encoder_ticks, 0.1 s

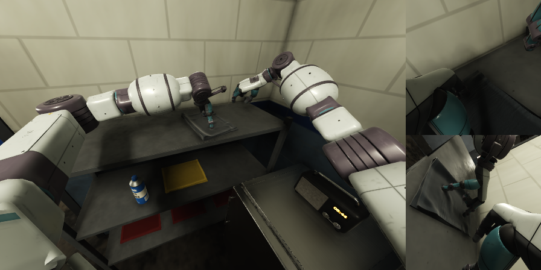R joints 92 2 -48 44 94 -78 -92, 881 160 1312, 44 33 -83, -47 87 10, 31, tips 21 23 153, 22 94 155, 9 54 93. L joints 98 57 -82 106 55 -84 91, 749 302 1222, 14 -17 -98, -79 -61 -1, 86, tips 22 14 152, 22 -129 153, 8 -54 93. Torso joints 563. Head 25 33. Camera 116 37 1563, 76 35 -54, 42 -91 0
3095,2071,1506,2547,3116,1157,999,31,21,23,153,22,94,155,9,54,93,3161,2694,1110,3252,2670,1096,3081,86,22,14,152,22,-129,153,8,-54,93,563,2332,2423

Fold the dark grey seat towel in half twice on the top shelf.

3096,2071,1506,2547,3116,1157,999,31,21,23,153,22,93,154,9,54,93,3161,2698,1113,3235,2693,1138,2974,85,21,13,152,21,-129,153,8,-54,93,562,2332,2423
